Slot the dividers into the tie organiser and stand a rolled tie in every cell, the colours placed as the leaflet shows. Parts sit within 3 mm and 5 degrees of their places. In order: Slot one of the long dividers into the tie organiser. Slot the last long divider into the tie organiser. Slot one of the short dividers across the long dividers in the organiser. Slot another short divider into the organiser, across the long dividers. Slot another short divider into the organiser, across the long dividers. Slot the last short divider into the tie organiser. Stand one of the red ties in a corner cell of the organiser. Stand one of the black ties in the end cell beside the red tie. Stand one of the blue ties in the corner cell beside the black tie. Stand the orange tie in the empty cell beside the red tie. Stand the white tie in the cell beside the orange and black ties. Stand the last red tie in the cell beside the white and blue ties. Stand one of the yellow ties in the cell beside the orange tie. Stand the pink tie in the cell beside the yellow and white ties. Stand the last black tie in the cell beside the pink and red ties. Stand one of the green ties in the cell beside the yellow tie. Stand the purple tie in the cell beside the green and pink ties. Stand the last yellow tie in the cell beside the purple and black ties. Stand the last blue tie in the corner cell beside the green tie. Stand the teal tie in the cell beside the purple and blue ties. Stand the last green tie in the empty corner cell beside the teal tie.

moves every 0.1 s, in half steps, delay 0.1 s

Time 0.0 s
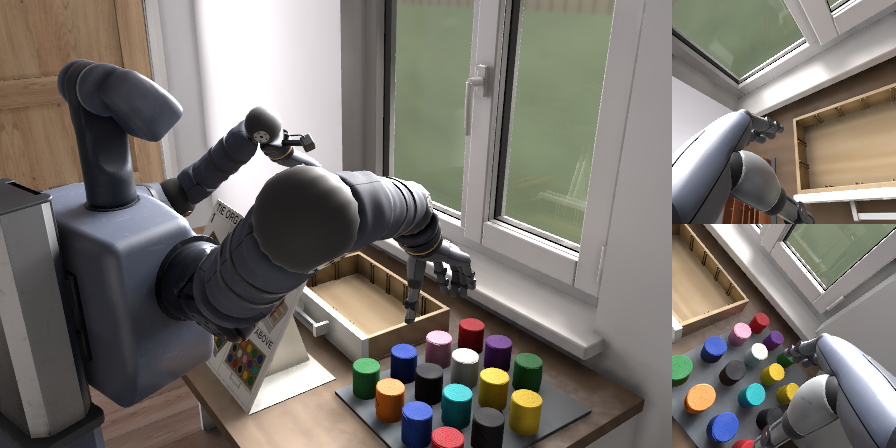C522 R533625472500600500563500578096t515488623i521606624m504606625r487607622l472604602e489553382 L479621576500600500437500422096t515512623i521394624m504394625r487393622l472396602e405620585

hold
R500496500 L500496500
R500486500e500486500 L500486500e500486500
R500474500e501470501 L500474500e500472500
R499462499e500460500 L500462500e500462500
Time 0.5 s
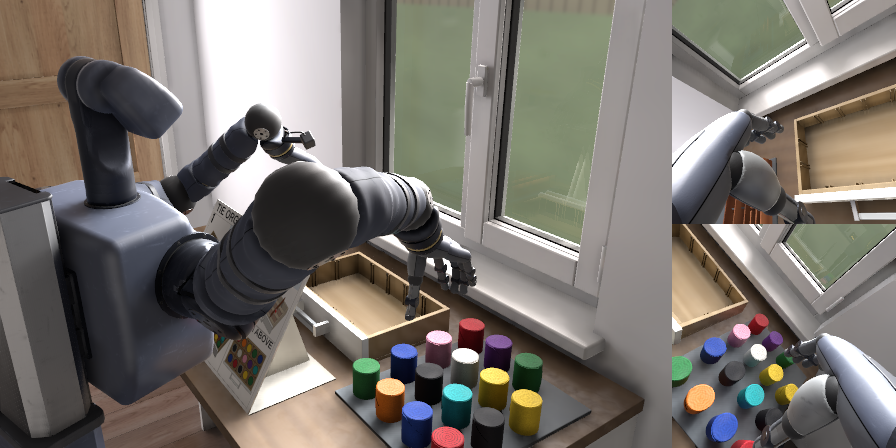C522 R533623472500600500563500578096t515488623i521606624m504606625r487607622l472604602e489552382 L479619576500600500437500422096t515512623i521394624m504394625r487393622l472396602e405619585

R499452499e499460499 L497454500e500456500
R500446500e497460497 L499446499e503450500
R500454500e499460499 L500452500e503454500
R500460500e500460500 L500460500e500460500
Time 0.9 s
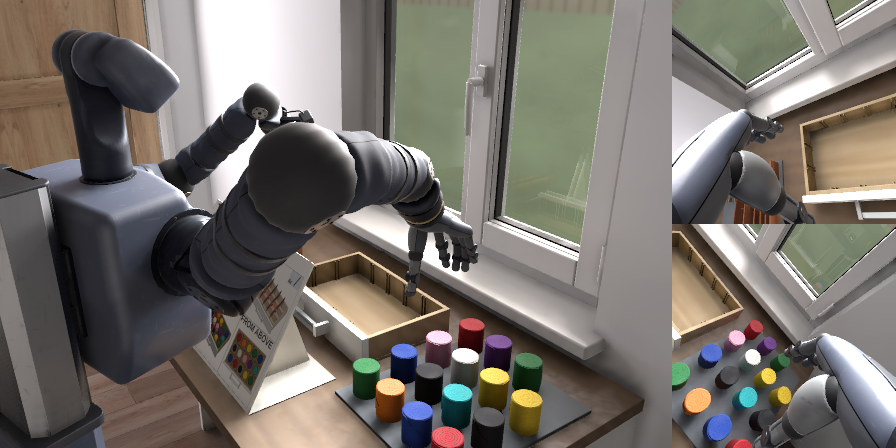C522 R533612472500600500563500578096t515488623i521606624m504606625r487607622l472604602e489543381 L479608576500600500437500422096t515512623i521394624m504394625r487393622l472396602e405609585

R500460500e500460500 L500462500e500462500
R499460501e500460500 L500460500e500460500
R500460500e500460500 L500460500e500460500
R500460500e500460500 L500460500e500462500
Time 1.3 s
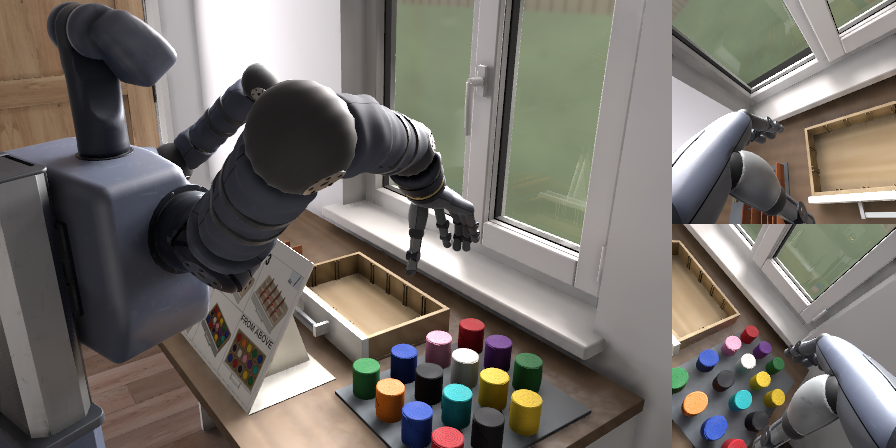C522 R533603472500600500563500578096t515488623i521606624m504606625r487607622l472604602e489534381 L479599576500600500437500422096t515512623i521394624m504394625r487393622l472396602e405600585

R500462500e500460500 L500462500e500462500
R500462500e500460500 L500462500e500462500
R500460500e500460500 L499460501e500460500
R500460500e500460500 L499460501e499460501
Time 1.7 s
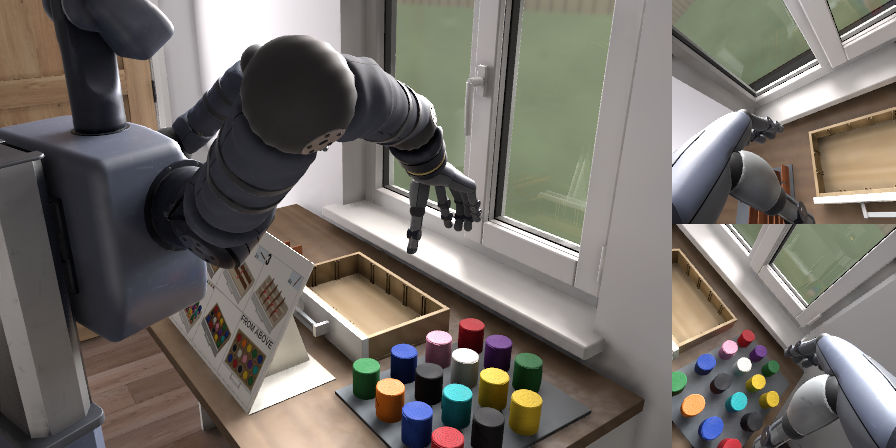C522 R533594472500600500563500578096t515488623i521606624m504606625r487607622l472604602e489525381 L479590576500600500437500422096t515512623i521394624m504394625r487393622l472396602e405591585

R500464500e501460501 L500464500e497464500
R500474500e504458504 L500474500e496470499
R500486500e503474503 L500488500e497482500
Re500494500
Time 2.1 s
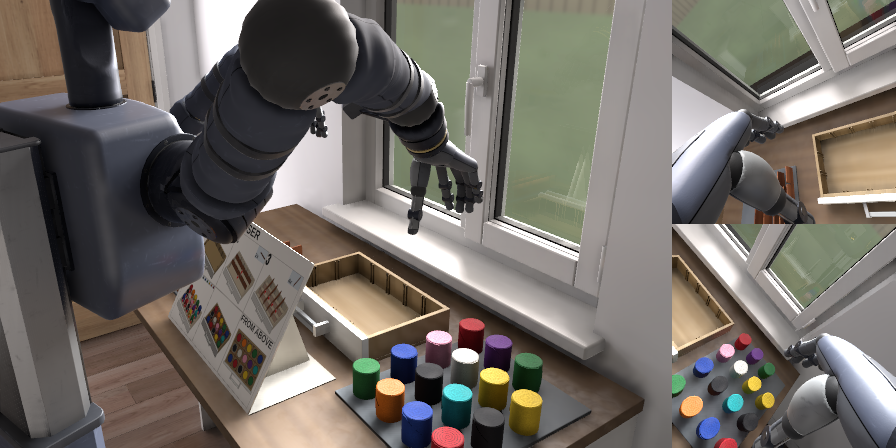C522 R533587472500600500563500578096t515488623i521606624m504606625r487607622l472604602e489516382 L479584576500600500437500422096t515512623i521394624m504394625r487393622l472396602e405583585

R499500501
hold
hold
L499498499
hold
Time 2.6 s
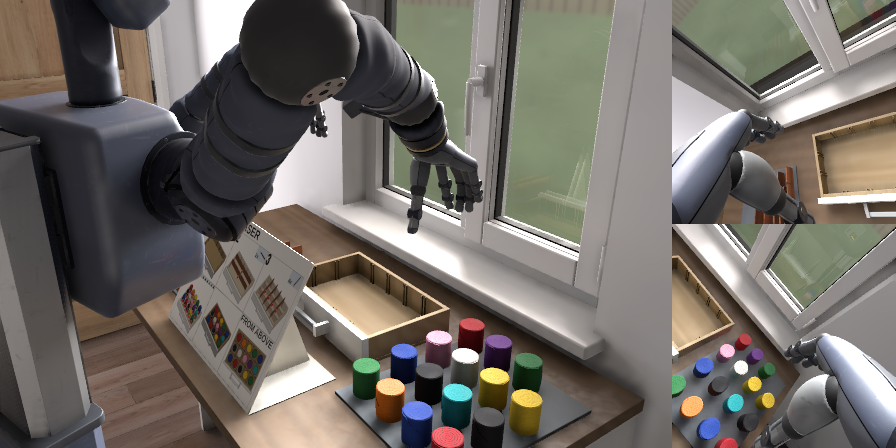C522 R533588472500600500563500578096t515488623i521606624m504606625r487607622l472604602e489515382 L479584576500600500437500422096t515512623i521394624m504394625r487393622l472396602e405583585

Li501500500r500511501l500502501
Li502500500m501500500r500542494l502524507
Li502500500m502500500r502563467l506554496
Lr503549448l507560468
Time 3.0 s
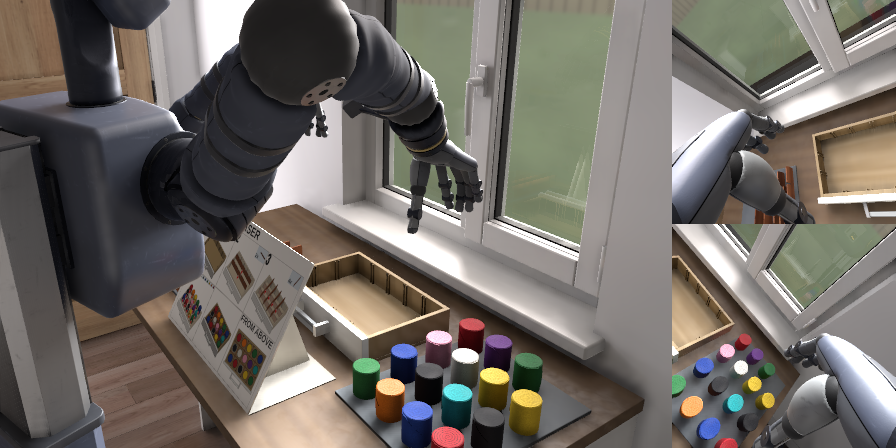C522 R533588472500600500563500578096t515488623i521606624m504606625r487607622l472604602e489515382 L479584576500600500437500422096t515512623i523395624m505394625r487424619l473412608e405583585

Lr502522458l505537455
Lr501503481l501510466
Ll500500486
Lt500499500i500502501m500501500r500499495l500499494
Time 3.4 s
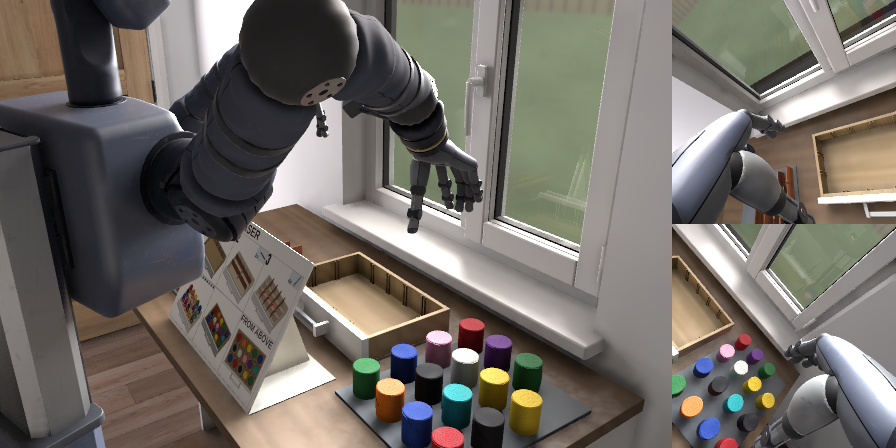C522 R533587472500600500563500578096t515488623i521606624m504606625r487607622l472604602e489515382 L479584576500600500437500422096t515512623i523394624m506394625r490461571l478462564e405583585

L497502506500504500500t500491501i500512501m500509500
L493508513500510500500t500489501i500514501m500512500e476498510
L489514520500518500500t500486501i501511500m500512500e456496518
L481518527500526500500t500488500i501510500m500512500e440494522
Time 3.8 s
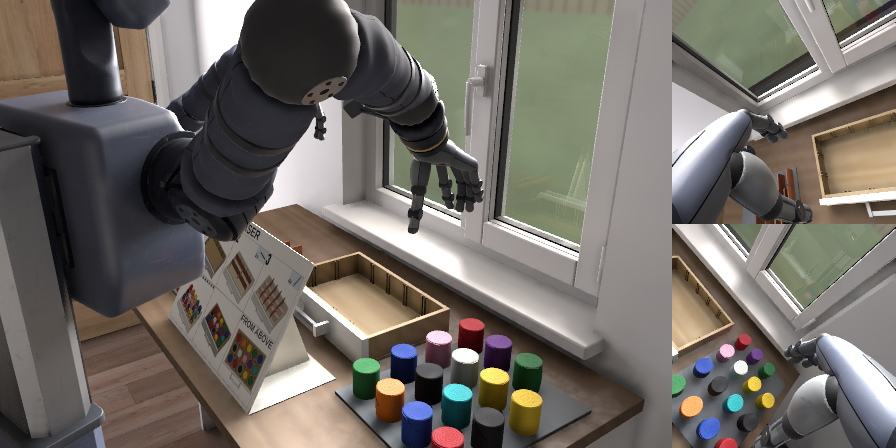C522 R533587472500600500563500578096t515488623i521606624m504606625r487607622l472604602e489515382 L479585578500600500433500426081t515502624i523408626m506404625r490460566l478461560e402583586

L480520531500530500500t500487500i500511500m500512500e433494521
L481520532499530499500t500487500i500511500m500512500e438500516
L481522532499530499500t500488500i500511500m500512500
L480522534500530500500t500490500i500512500m500512500
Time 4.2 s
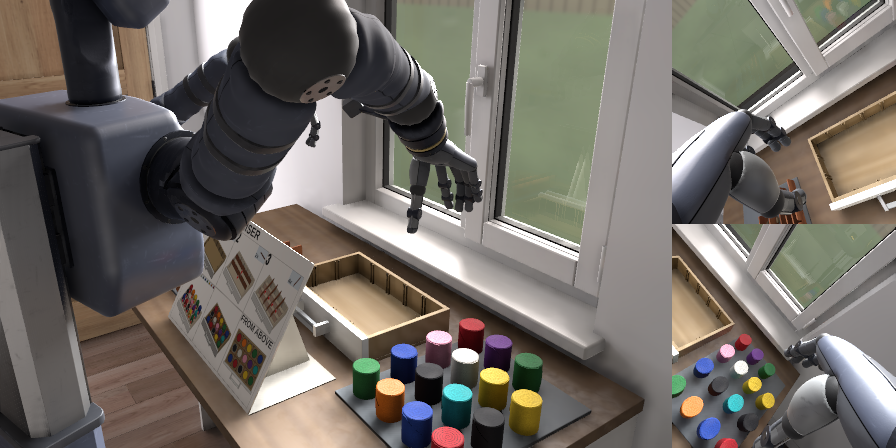C522 R532588472500600500563500578096t515488623i521606624m504606625r487607622l472604602e489515382 L474590585500600500418500443051t515486624i524421626m506419625r490460566l478461560e389582590

L481520532500530500500t500491500i500513500m500512500
L481520532500530500500t500491500i500507500m500511500
L481522532500530500500t500492500i500505500m500505500e468524495
L480522531499530499500t500496500m500503500
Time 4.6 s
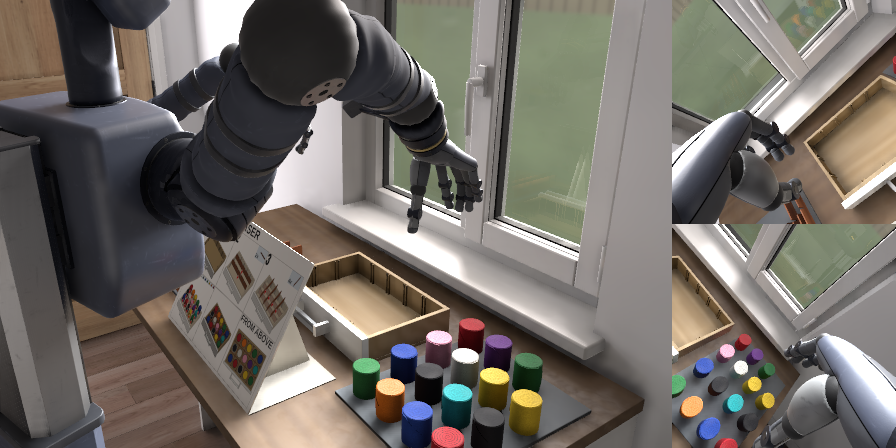C522 R533587472500600500563500578096t515488623i521606624m504606625r487607622l472604602e489515382 L470594592500600500407500464026t515475625i524434626m506434625r490460566l478461560e380585591

L480524531499530499500t500500499i500502500
L480524531500530500500t500494499i499504499m500504499r500500499l500500499
L480524531500530500500t500498500i500500499m501501500r500500499l501500500
L480520531500530500500i500499500r500501500
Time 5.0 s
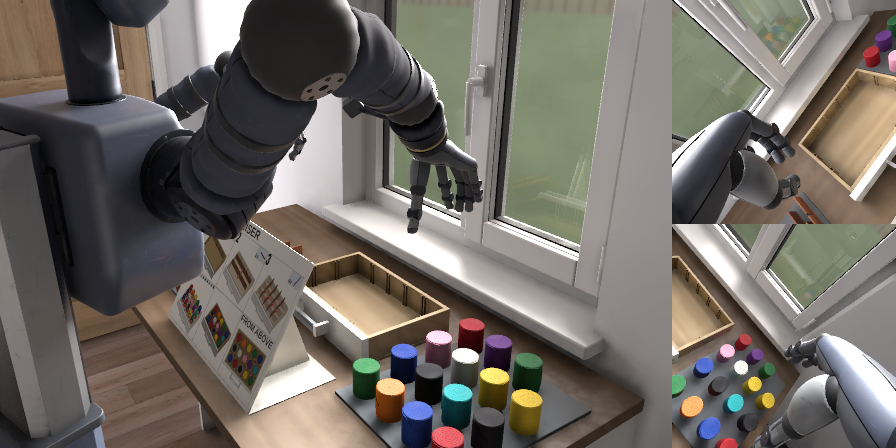C522 R533588472500600500563500578096t515488623i521606624m504606625r487607622l472604602e489514382 L466600599500600500401500486018t515470624i523437625m506437625r490460566l478461559e373589590

L483518528500526500500m500499500r500500501
L487514521500520500500
L493508513500512500500
hold
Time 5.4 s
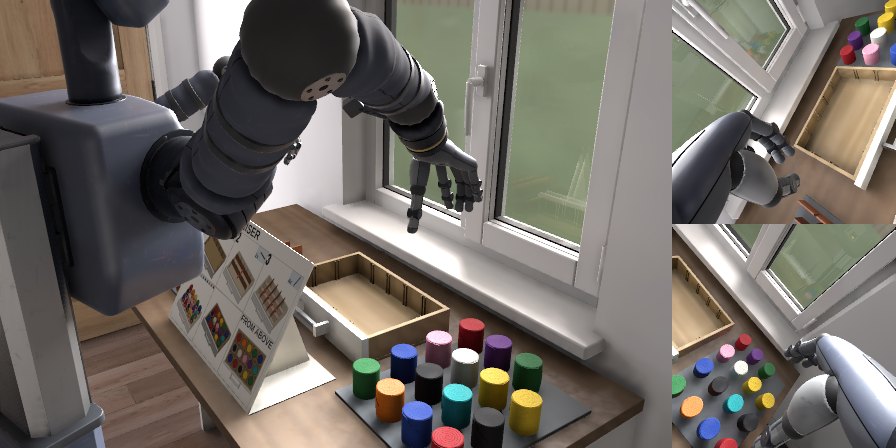C522 R533587472500600500563500578096t515488623i521606624m504606625r487607622l472604602e489514382 L462603604500600500400500504019t515470624i524435626m506436625r490460567l479461560e371590590

L500500500r500500499
hold
hold
L496504501500504500500
L490510507500510500500
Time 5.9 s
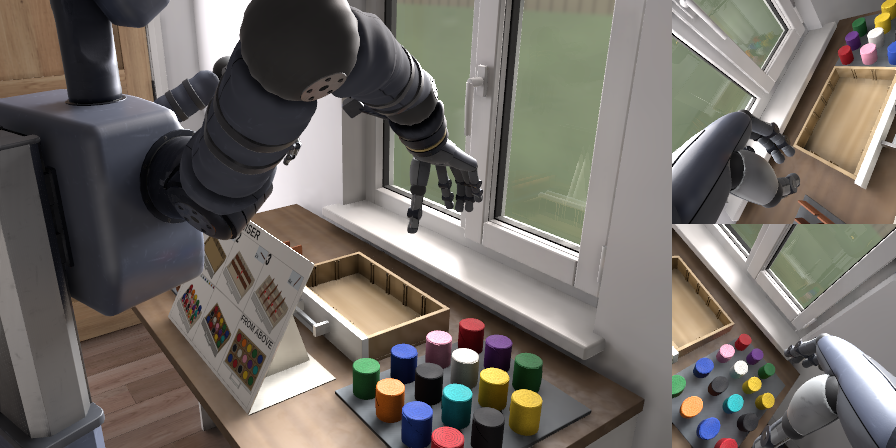C522 R533587472500600500563500578096t515488623i521606624m504606625r487607622l472604602e489514382 L462603605500600500400500505019t515470624i524435626m506436625r490460566l479461560e371590590

L483516511500518500500
L476524513500526500500
L473528515500530500500
L474528517500532500500
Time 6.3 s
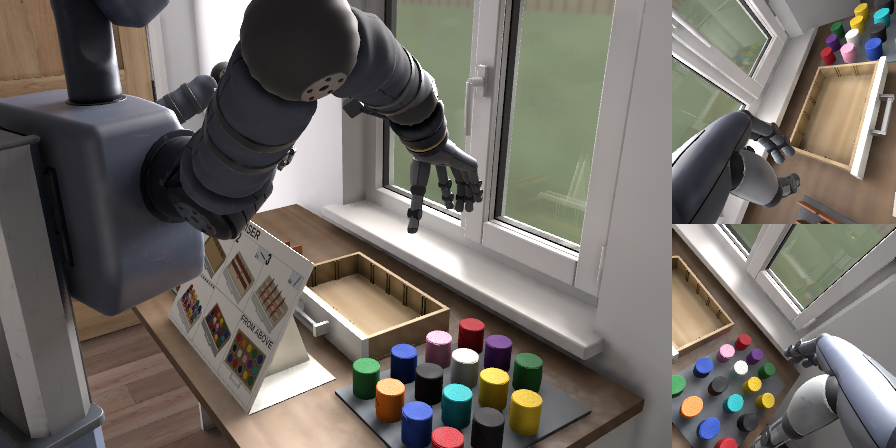C522 R533587472500600500563500578096t515488623i521606624m504606625r487607622l472604602e489514382 L458608607500600500402500521019t515470624i524435626m506436625r490460566l479461560e369591589

L474528517500532500500
L474528517500530500500
L474528517500530500500
L473528518500532500500
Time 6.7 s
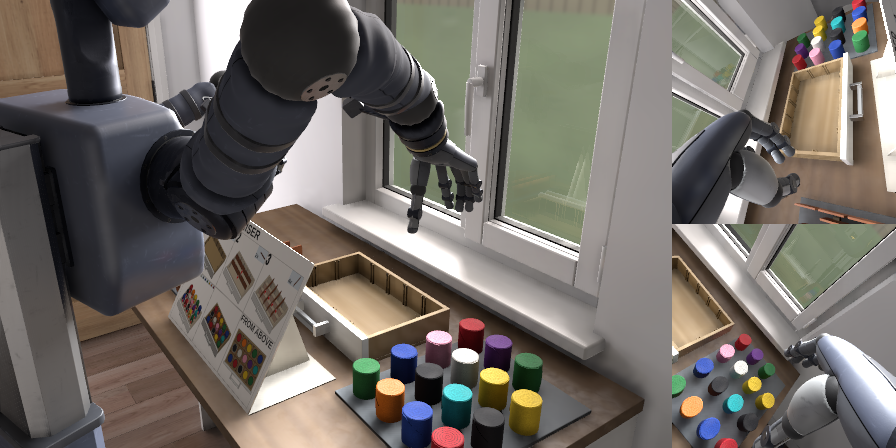C522 R533587472500600500563500578096t515488623i521606624m504606625r487607622l472604602e489514382 L452614611500600500410500544019t515470624i524435626m506436625r490460566l479461560e368593589

L472528520500532500500
L470526518500530500500
L472526517501530501500
L473526515501532501500
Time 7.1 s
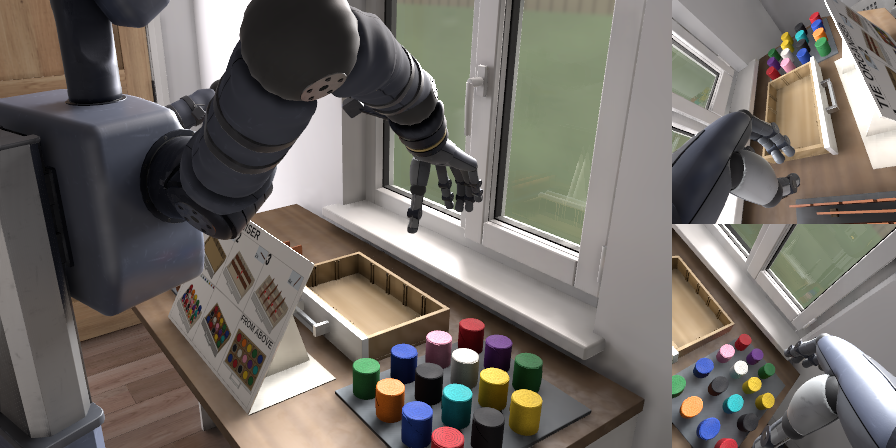C522 R533587472500600500563500578096t515488623i521606624m504606625r487607622l472604602e489514382 L446620615501600500423501564019t515470624i524435626m506436625r490460566l479461560e369593589

L473526515500532500500
L473526515500530500500
L477524514500526500500
L481518513501520501500
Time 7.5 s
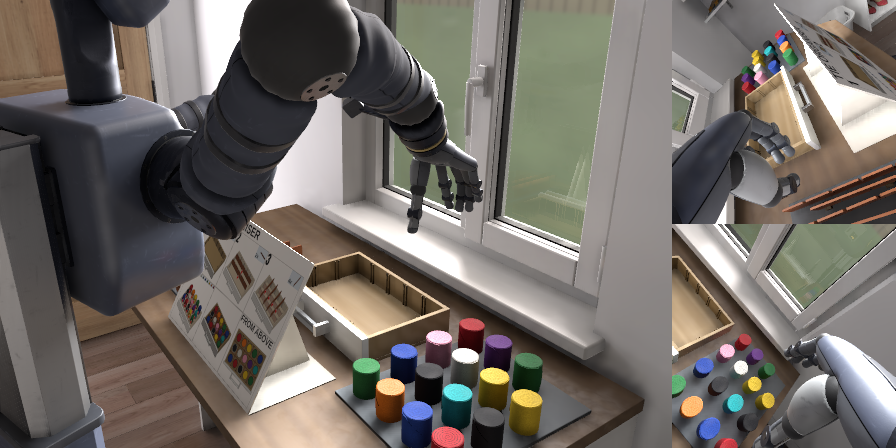C522 R533587472500600500563500578096t515488623i521606624m504606625r487607622l472604602e489514382 L440626618501600500440500580019t515470624i524435626m506436625r490460566l479461560e372592589

L487510507501512501500
L496504501
hold
hold
hold
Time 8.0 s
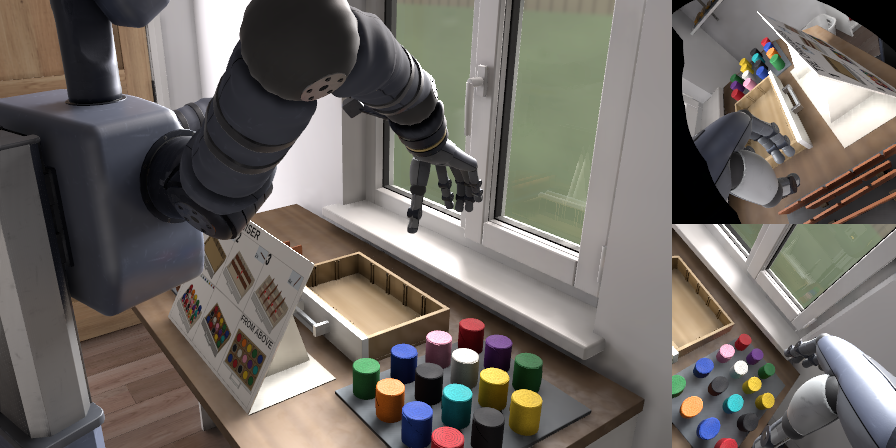C522 R533587472500600500563500578096t515488623i521606624m504606625r487607622l472604602e489514382 L438628620500600500446500584019t515470624i524435626m506436625r490460566l479461560e373592589

Le494488506
Le487472510
Le484464513
Le489462511
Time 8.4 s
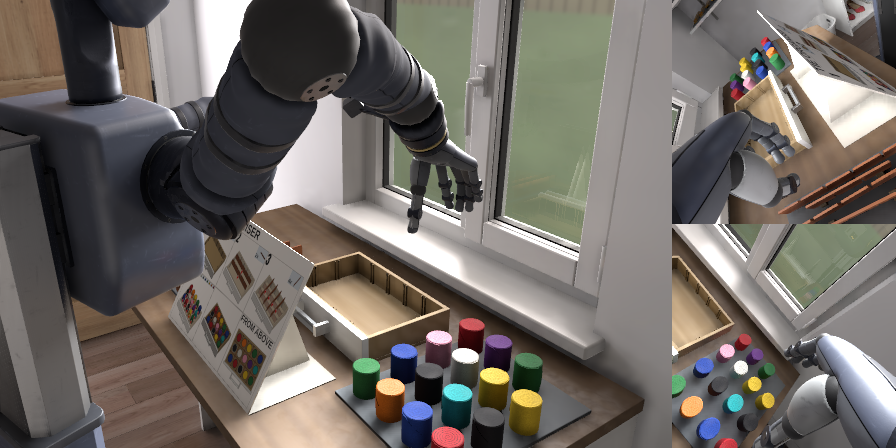C522 R533587472500600500563500578096t515488623i521606624m504606625r487607622l472604602e489514382 L438628620500600500446500584019t515470624i524435626m506436625r490460566l479461560e372589590

Le490464510
Le489452511
L499500501500500500500e493456510
Le496462507
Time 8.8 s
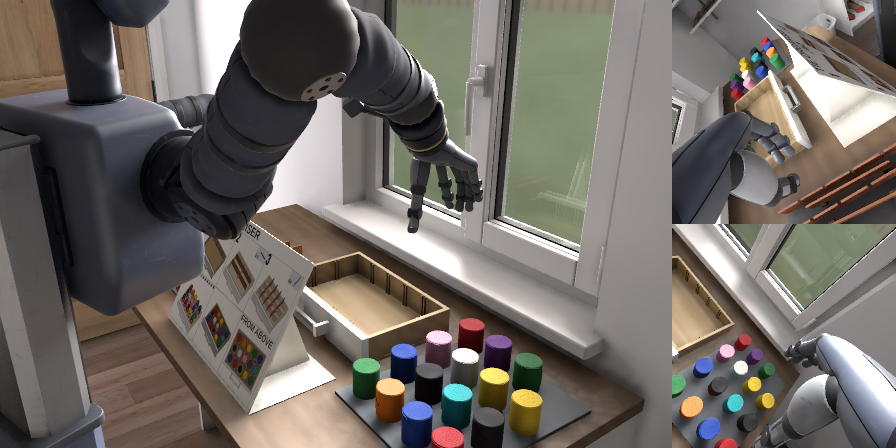C522 R533588472500600500563500578096t515488623i521606624m504606625r487607622l472604602e489514382 L438628620500600500447500584019t515470624i524435626m506436625r490460566l479461560e369581592

L500498500e497462506
Le499464504
Le504464504
Le507464504
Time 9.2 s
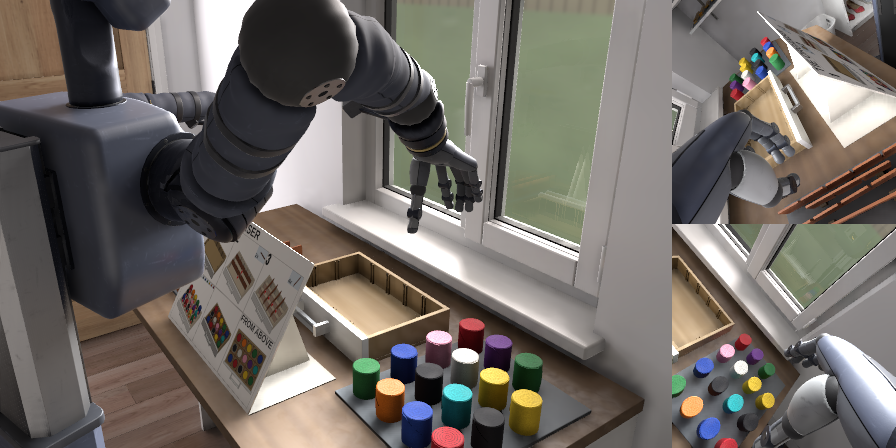C522 R533587472500600500563500578096t515488623i521606624m504606625r487607622l472604602e489515382 L438628620500600500447500585019t515470624i524435626m506436625r490460566l479461560e369573593

Le510462502
Le510460502
Le510458502
Re499500501 Le520420500
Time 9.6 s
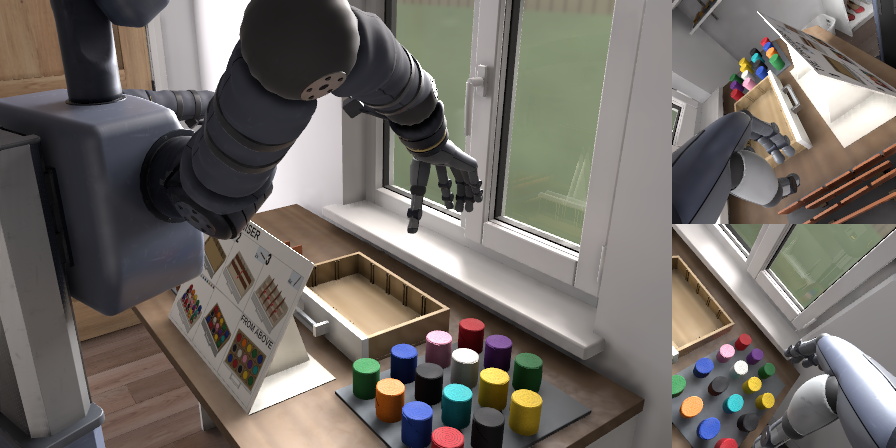C522 R533588472500600500563500578096t515488623i521606624m504606625r487607622l472604602e489514382 L438628620500600500447500585019t515470624i524435626m506436625r490460566l479461560e369570593

Re499508496 Le527404499
Le528418497
Le524448496
Le528454495
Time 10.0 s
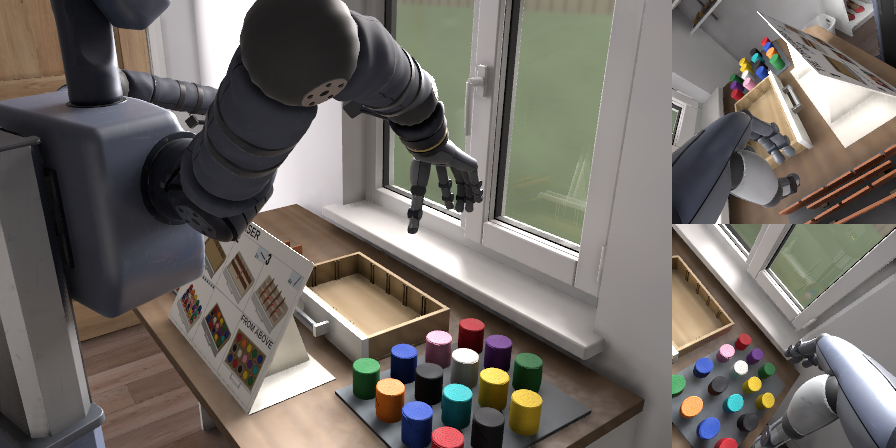C522 R533588472500600500563500578096t515488623i521606624m504606625r487607622l472604602e489515382 L439628620500600500447500585019t515470624i524435626m506436625r490460566l479461560e372558593

Le537444492
hold
hold
hold
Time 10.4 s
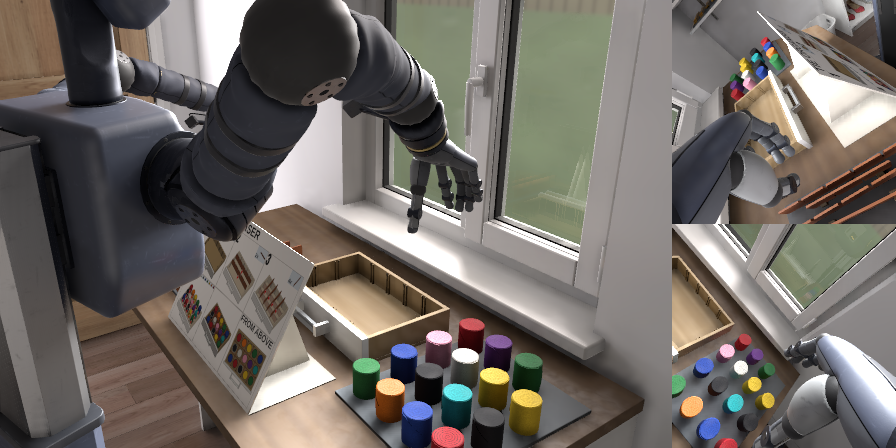C522 R533587472500600500563500578096t515488623i521606624m504606625r487607622l472604602e489515382 L438628620500600500447500585019t515470624i524435626m506436625r490460566l479461560e377551592

hold
hold
L497500500 B500500499
R501500501 L497500500 B500500498
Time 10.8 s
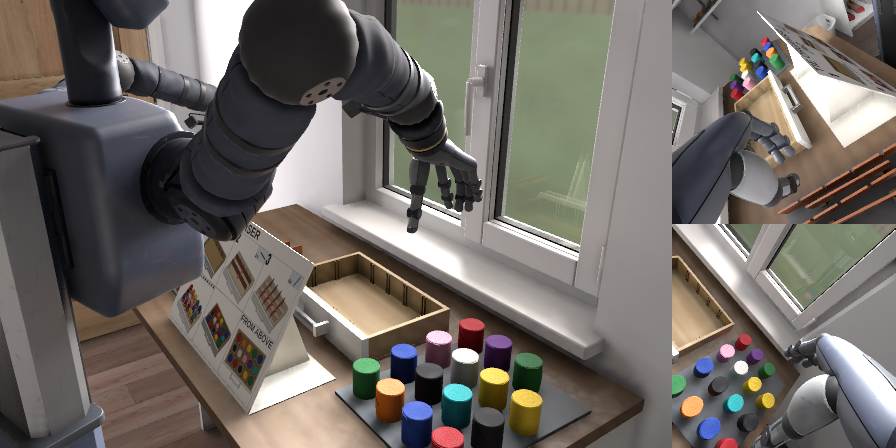C522 R533587472500600500563500578096t515488623i521606624m504606625r487607622l472604602e489515382 L438628620500600500447500585019t515470624i524435626m506436625r490460566l479461560e377551592

R500500503 L496500501 B500500496
R499500504500498500500 L494500503500498500500e500494500 B500500494
R499500507 L493500501 B500500492
R500500508500498500500 L490498501500498500500 B500500490
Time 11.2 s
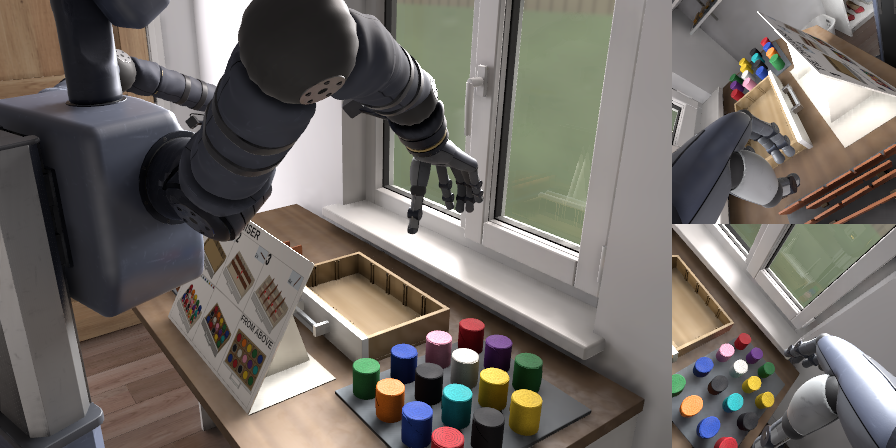C522 R533587471500600500563500577096t515488623i521606624m504606625r487607622l472604602e489515381 L439628620500600500447500585019t515470624i524435626m506436625r490460566l479461560e378550592

R500500511500498500500 L484500502 B500500489
R497500514500496500500 L480500503500496500500 B500500488
R498500517500496500500 L476500505 B500500486
R499498521500496500500 L475500507500496500500 B500500485
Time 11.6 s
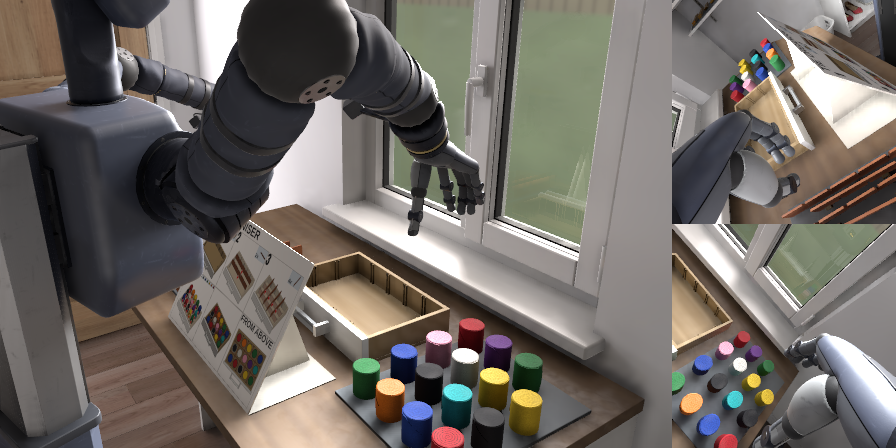C522 R533588470500600500564500577096t515488623i521606624m504606625r487607622l472604602e489514380 L441628619500600500448500585019t515470624i524435626m506436625r490460566l479461560e379550593

R500498524500494500500 L472500507500494500500 B500500484
R499500526500494500500 L468500506500494500500 B500500483
R498502527500494500500 L465498507500494500500e473492498 B500500481
R497500529501494498500e520496520 L462500507500494500500e473492498 B500500480
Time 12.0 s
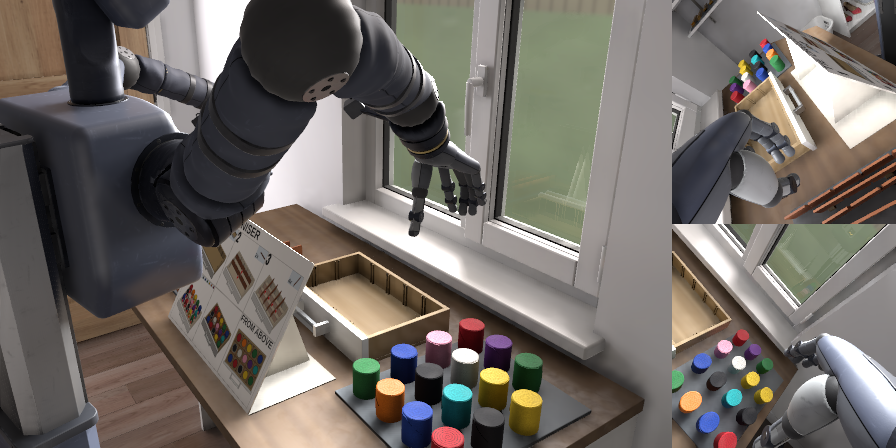C522 R533587469500600499565500576096t515488623i521606624m504606625r487607622l472604602e490514379 L442628619500600500449500586019t515470624i524435626m506436625r490460566l479461560e379549595

R497498532501492498500e521490522 L461500510500492500500 B500500479
R497498533502492501500e527490524 L458498510500492500500 B500500479
R498502536502492501500e527494524 L456500511499492502500 B500500478
R498500536500492500500 L454500511499492502500 B500500478
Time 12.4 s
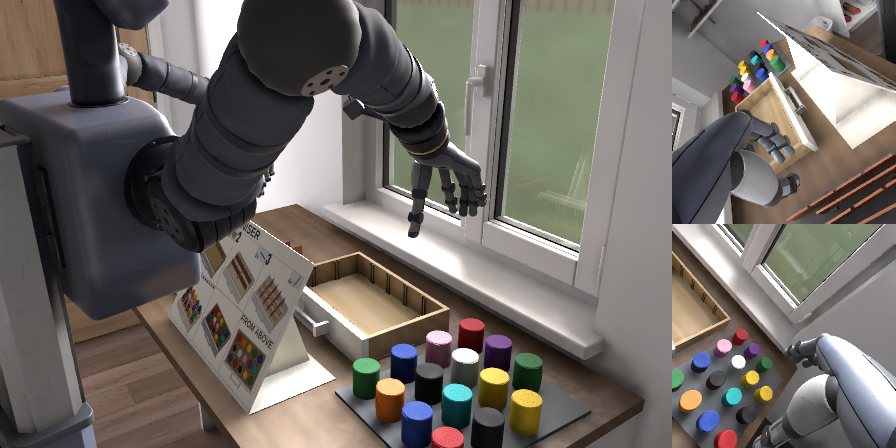C522 R533587468500600500566500575096t515488623i521606624m504606625r487607622l472604602e490513378 L444628619500600500450500586019t515470624i524435626m506436625r490460566l479461560e380548596

R498500538500492500500 L453500511500492500500 B500500477
R497500539500492500500 L452500510500492500500 B500500476
R496500538500492500500 L450500510500490500500 B500500476
R497500538502490501500 L450500511500490500500e444512498 B500500476
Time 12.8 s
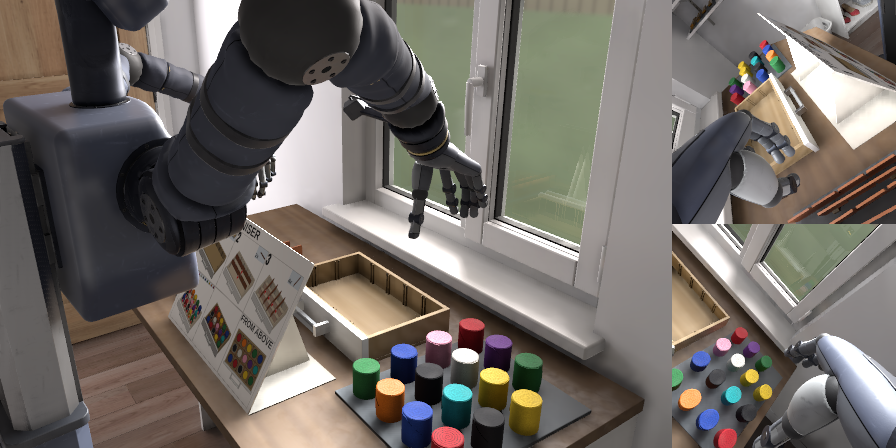C522 R533588467500600499566501575096t515488623i521606624m504606625r487607622l472604602e490511379 L445628618500600500450500587019t515470624i524435626m506436625r490460566l479461560e380548598

R498500541503490499500 L449500511500492500500e445514497 B500500476
R499500541501492498500 L449500512499492502500e447512495 B500500476
R497500542500492500500 L449500513499490502500 B500500476
R496498541500490500500 L450500512500490500500 B500500477
